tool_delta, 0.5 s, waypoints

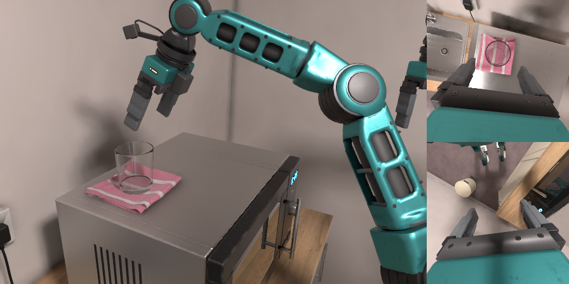R 456 204 695, 0 100 0, -95 0 -30, 94. L -119 192 632, -40 90 19, 43 0 90, 94. Camera 656, 1 36 93, 100 -3 0

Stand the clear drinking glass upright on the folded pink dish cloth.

done
